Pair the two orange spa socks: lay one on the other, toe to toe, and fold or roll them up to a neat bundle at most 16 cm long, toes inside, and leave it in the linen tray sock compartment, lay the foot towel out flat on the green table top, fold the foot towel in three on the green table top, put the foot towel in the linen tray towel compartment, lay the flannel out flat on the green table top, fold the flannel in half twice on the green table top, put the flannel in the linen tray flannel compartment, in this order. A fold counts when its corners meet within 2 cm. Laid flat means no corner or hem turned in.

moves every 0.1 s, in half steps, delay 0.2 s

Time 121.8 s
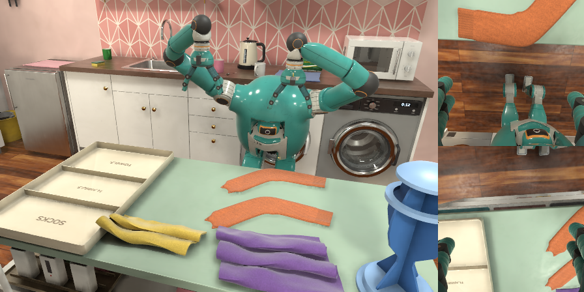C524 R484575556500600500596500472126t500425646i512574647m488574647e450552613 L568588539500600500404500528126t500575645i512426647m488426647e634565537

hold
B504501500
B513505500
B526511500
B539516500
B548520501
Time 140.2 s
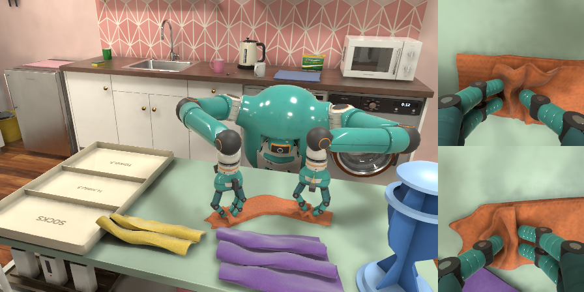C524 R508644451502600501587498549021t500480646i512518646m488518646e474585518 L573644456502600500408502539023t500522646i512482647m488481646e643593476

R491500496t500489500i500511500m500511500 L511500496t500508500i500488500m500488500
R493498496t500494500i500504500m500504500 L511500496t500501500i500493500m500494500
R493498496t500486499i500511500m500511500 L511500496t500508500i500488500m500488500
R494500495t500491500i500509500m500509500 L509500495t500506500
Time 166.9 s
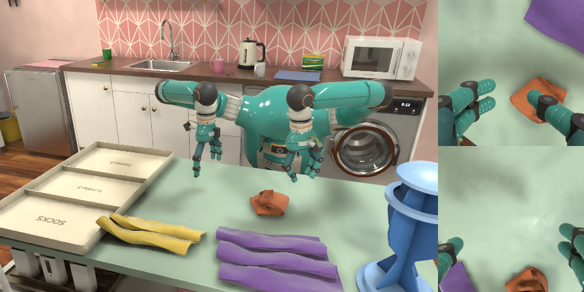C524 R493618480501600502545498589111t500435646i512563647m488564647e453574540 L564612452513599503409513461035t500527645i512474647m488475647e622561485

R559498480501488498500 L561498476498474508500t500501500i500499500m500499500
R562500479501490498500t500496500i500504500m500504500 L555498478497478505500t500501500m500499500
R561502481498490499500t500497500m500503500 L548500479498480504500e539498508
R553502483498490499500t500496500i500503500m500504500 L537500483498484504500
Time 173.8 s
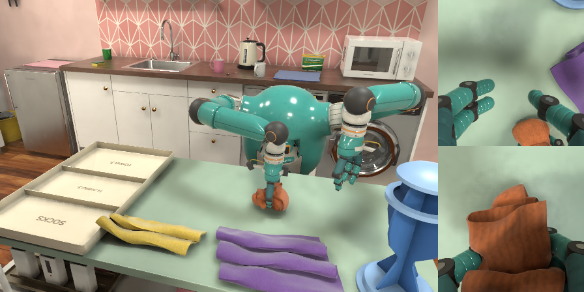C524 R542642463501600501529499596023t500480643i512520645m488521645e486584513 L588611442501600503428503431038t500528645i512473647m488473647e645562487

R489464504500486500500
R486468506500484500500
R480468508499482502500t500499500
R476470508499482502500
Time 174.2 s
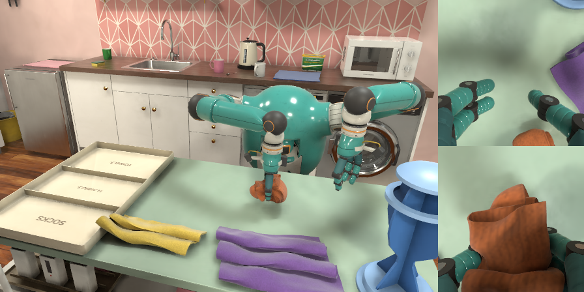C524 R540634464501600501520499598026t500479645i512521646m488522646e485581514 L588611442501600503428503431038t500528645i512473647m488473647e645562487

R471472508500484500500i500500501
R471476508500486500500
R479482507500488500500
R487488505500492500500
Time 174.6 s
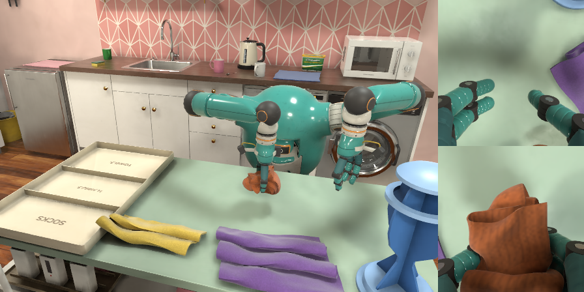C524 R535628466500600500508500600027t500477645i512521647m488522647e481578517 L588611442501600503428503431038t500528645i512473647m488473647e645562487

R495494502500496500500
hold
hold
hold
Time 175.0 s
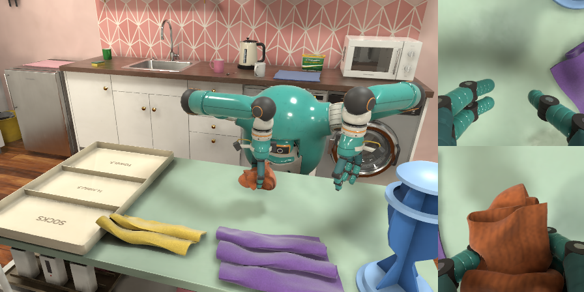C524 R532625467500600500503500600027t500477645i512521647m488522647e479577518 L588611442501600503428503431038t500528645i512473647m488473647e645562487

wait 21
B500499500
B500497500
B500496500
B500495500
B501494500
B501493500
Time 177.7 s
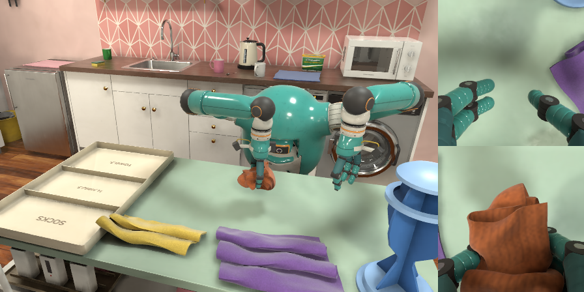C524 R531625467500600500503500600027t500477645i512521647m488522647e478577518 L587611442501600503428503431038t500528645i512473647m488473647e644562487

B501492500
B501491500
B501490500
B501490499
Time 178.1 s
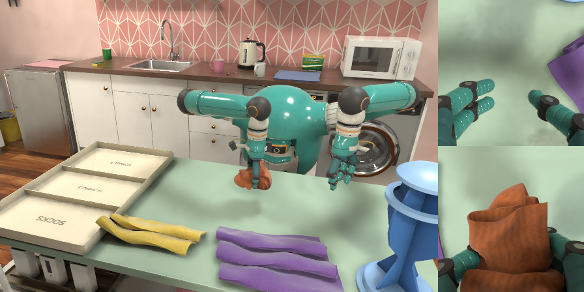C524 R528625467500600500503500600027t500477645i512521647m488522647e475577519 L585611443501600503428503431038t500528645i512473647m488473647e641562488

B501490499
B501490500
B501489500
B501489500
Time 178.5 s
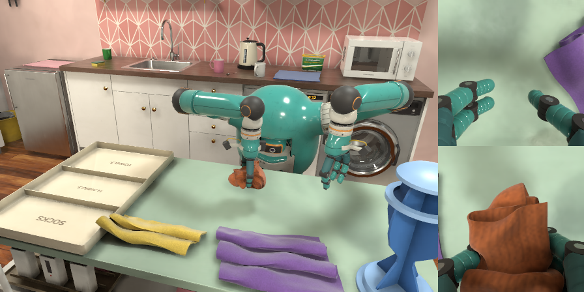C524 R524625468500600500503500600027t500477645i512521647m488522647e471577520 L580611444501600503428503431038t500528645i512473647m488473647e637562488

B501490500
B501491500
B501491500
B501492500
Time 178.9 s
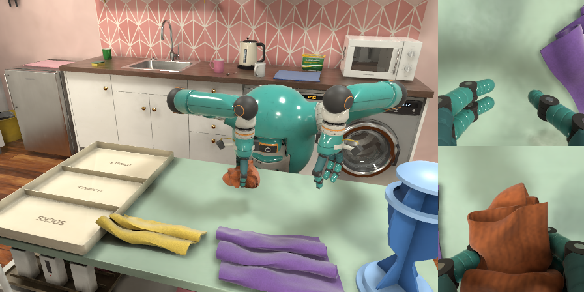C524 R519625469500600500503500600027t500477645i512521647m488522647e466577521 L575611444501600503428503431038t500528645i512473647m488473647e632562489

B501493500
B500494500
B500495500
B500496500
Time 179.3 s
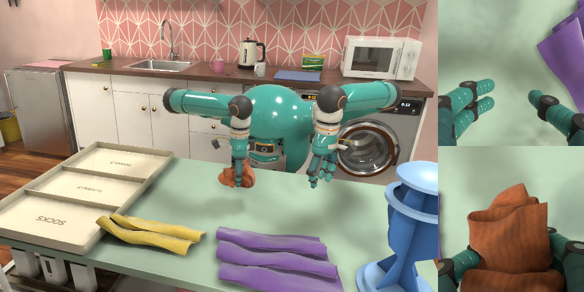C524 R516625470500600500503500600027t500477645i512521647m488522647e463577521 L572611445501600503428503431038t500528645i512473647m488473647e629562490

B500497499
hold
B501499500
B501498501
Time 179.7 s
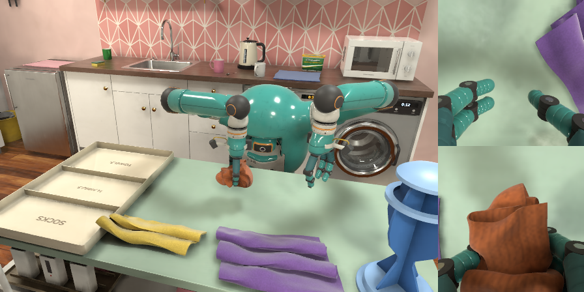C524 R514625470500600500503500600027t500477645i512521647m488522647e461577522 L570611446501600503427503431038t500528645i512473647m488473647e627562490

B501495500
B500493500
B500491500
B501491500
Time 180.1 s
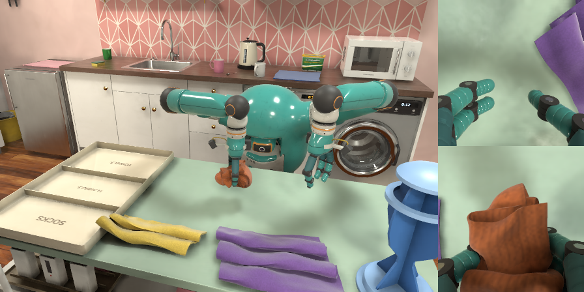C524 R513625470500600500503500600027t500477645i512521647m488522647e460577522 L569612445501600503427503431038t500528645i512473647m488473647e626562490

B501491499
B501492500
B501493500
B500501500
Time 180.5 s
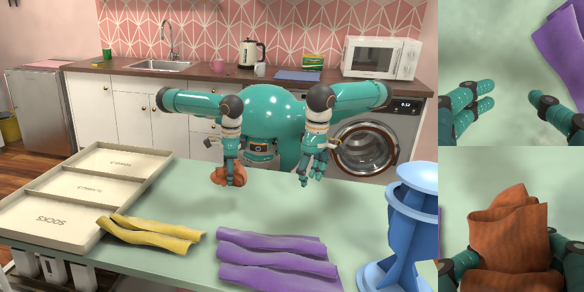C524 R509625471500600500503500600027t500477645i512521647m488522647e456577523 L565611446501600503427503431038t500528645i512473647m488473647e622562491

B499510499
B499514500
hold
hold
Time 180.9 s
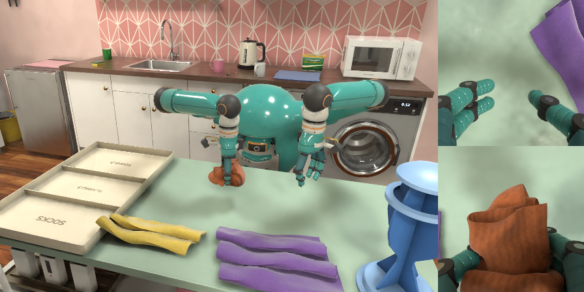C524 R509626471500600500503500600027t500477645i512521647m488522647e456577523 L565611447502600503427503431038t500528645i512473647m488473647e622562491

hold
hold
hold
hold
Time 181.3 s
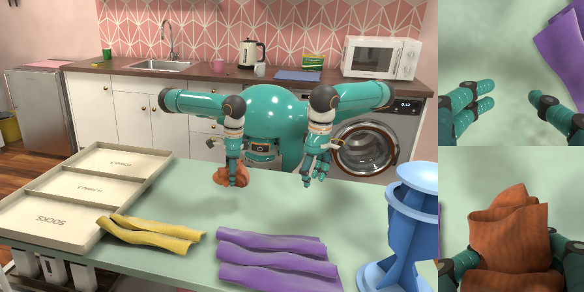C524 R511625471500600500503500600027t500477645i512521647m488522647e458577522 L567611446501600503427503431038t500528645i512473647m488473647e624562491

hold
hold
hold
hold
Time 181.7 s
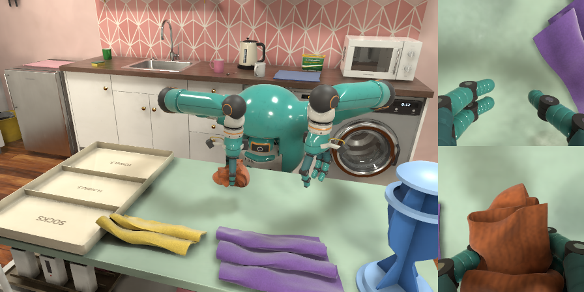C524 R511625471500600500503500600027t500477645i512521647m488522647e458577522 L568611446501600503427503431038t500528645i512473647m488473647e624562491

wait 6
B500498500
B500497500
B500495500
B499494500
B499493500
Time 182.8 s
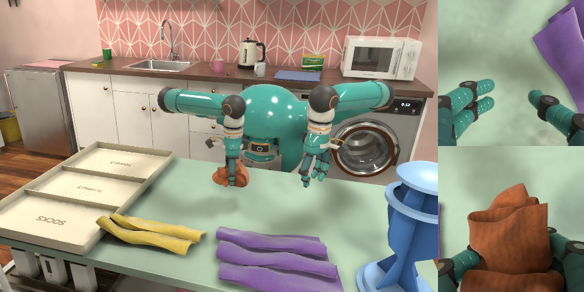C524 R511625471500600500503500600027t500477645i512521647m488522647e458577523 L567611446501600503427503431038t500528645i512473647m488473647e624562491

B499492500
B500491500
B500490500
B499490500
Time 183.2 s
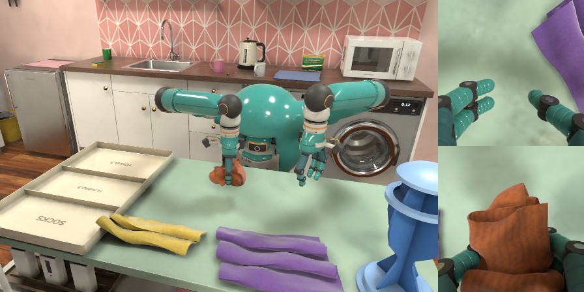C524 R508625472500600500503500600027t500477645i512521647m488522647e455577524 L564611447501600503427503431038t500528645i512473647m488473647e621562492

B499490500
B499490500
B499490500
B499490500
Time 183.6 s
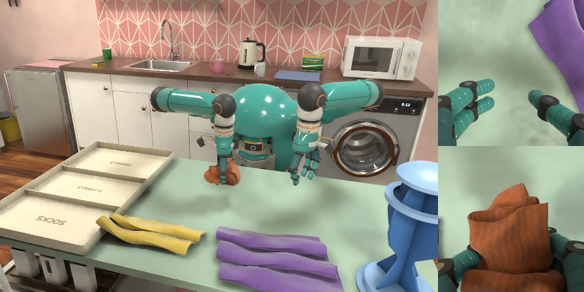C524 R504625474500600500503500600027t500477645i512521647m488522647e451577525 L560611449501600503427503431038t500528645i512473647m488473647e617562494

B499491500
B500492500
B500493500
B500494500
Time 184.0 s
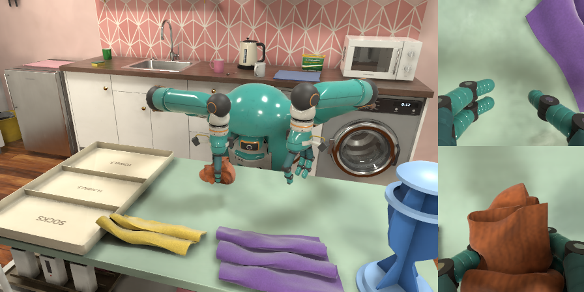C524 R500625475500600500503500600027t500477645i512521647m488522647e447577527 L556611450501600503427503431038t500528645i512473647m488473647e613562495

B499495500
hold
B500499500
hold
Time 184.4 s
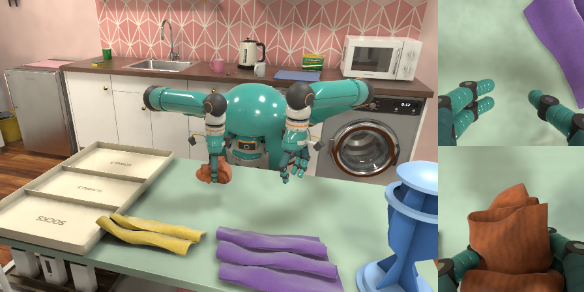C524 R497625476500600500503500600027t500477645i512521647m488522647e444577528 L554611451501600503427503431038t500528645i512473647m488473647e610562496

B500498500
B500497500
B499495500
B499494500
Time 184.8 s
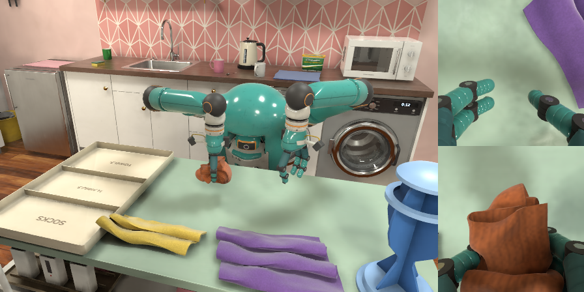C524 R497626476500600500503500600027t500477645i512521647m488522647e444577528 L553612451501600503427503431038t500528645i512473647m488473647e610562496

B500493500
B500492500
B499491500
B499491500
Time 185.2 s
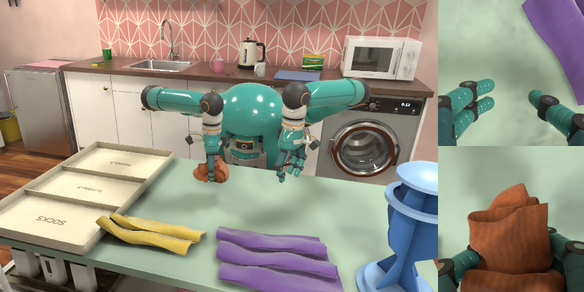C524 R495625477500600500503500600027t500477645i512521647m488522647e442577529 L551611452501600503427503431038t500528645i512473647m488473647e608562497

B499490500
B499490500
B499490500
B499490500
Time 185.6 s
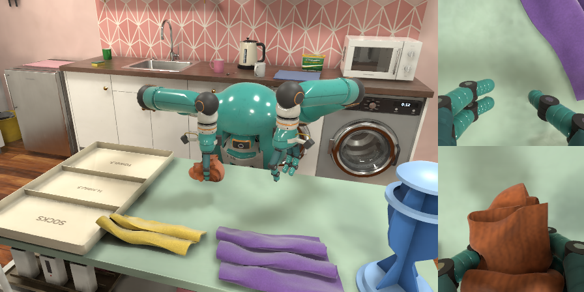C524 R491625479500600500503500600027t500477645i512521647m488522647e438577530 L547611454501600503427503431038t500528645i512473647m488473647e604562499

B500490500
B500491500
B499492500
B499493500
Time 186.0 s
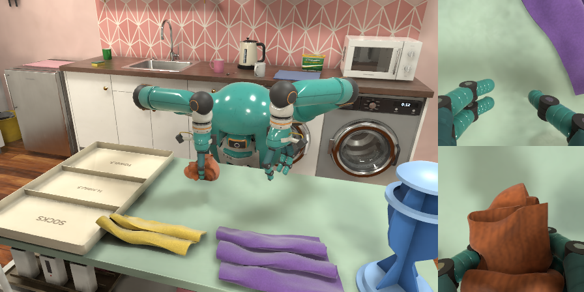C524 R487625480500600500503500600027t500477645i512521647m488522647e434577532 L543611455501600503427503431038t500528645i512473647m488473647e600562500

B499493500
B500494500
B500496500
hold
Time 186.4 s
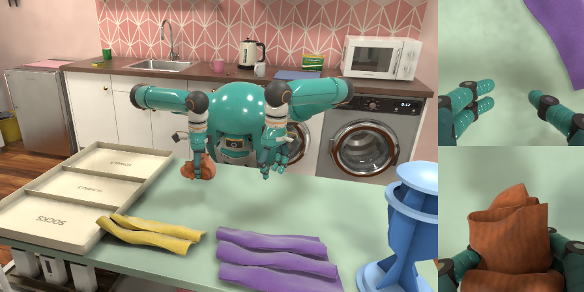C524 R484625481500600500503500600027t500477645i512521647m488522647e431577533 L540611457501600503427503431038t500528645i512473647m488473647e597562501

hold
B500499500
B500497500
B500496500
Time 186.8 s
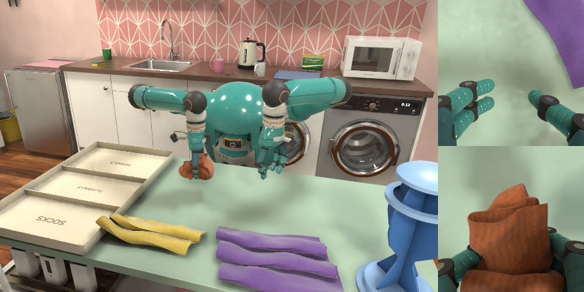C524 R483625482500600500503500600027t500477645i512521647m488522647e430577533 L539611457501600503427503431038t500528645i512473647m488473647e596562502

B499495500
B499494500
B499493500
B500491500
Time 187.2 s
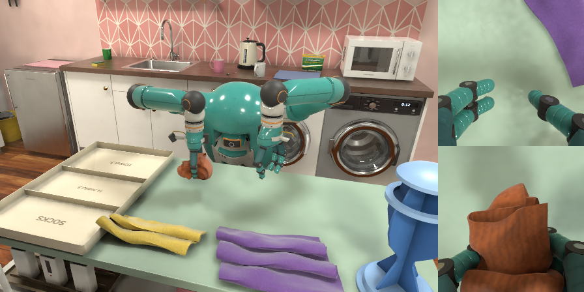C524 R481625482500600500503500600027t500477645i512521647m488522647e428577534 L537611457501600503427503431038t500528645i512473647m488473647e594562502

B500490500
B499490500
B499490500
B499490500
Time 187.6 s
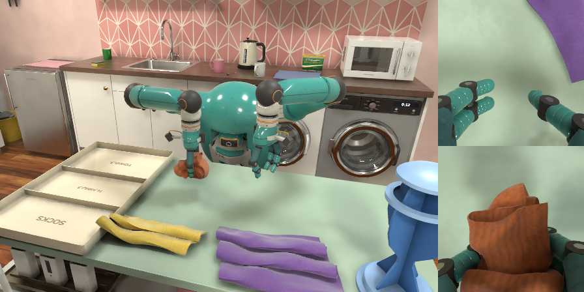C524 R478625483500600500503500600027t500477645i512521647m488522647e425577535 L534611459501600503427503431038t500528645i512473647m488473647e591562503

B499490500
B499490500
B499491500
B500491500
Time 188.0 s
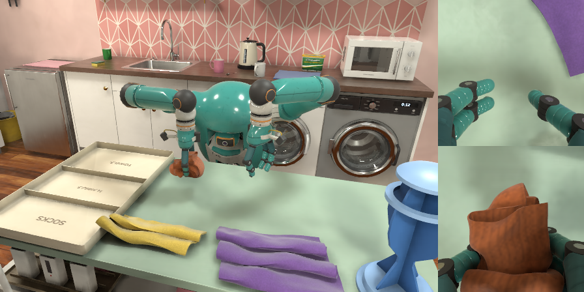C524 R474625485500600500503500600027t500477645i512521647m488522647e421577537 L530611460501600503427503431038t500528645i512473647m488473647e587562505

B500492500
B500493500
B499495500
B499496500
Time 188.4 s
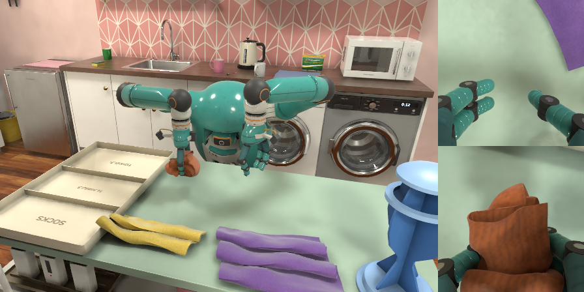C524 R470625486500600500503500600027t500477645i512521647m488522647e417577538 L526611462501600503427503431038t500528645i512473647m488473647e583562506

hold
hold
B500499500
B500498500
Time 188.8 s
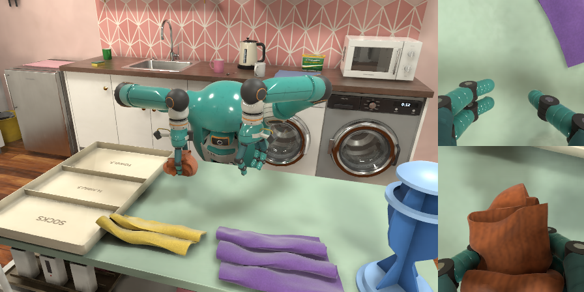C524 R469625487500600500503500600027t500477645i512521647m488522647e415577539 L525611463501600503427503431038t500528645i512473647m488473647e582562507

B500496500
B500494500
B500493500
B499492500
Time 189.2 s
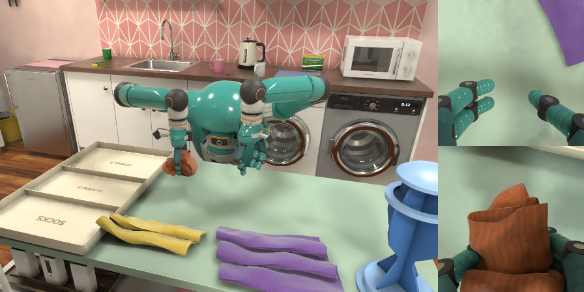C524 R468625487500600500503500600027t500477645i512521647m488522647e415577539 L524611463501600503427503431038t500528645i512473647m488473647e581562507

B499492500
B499491500
B499490500
B499489500
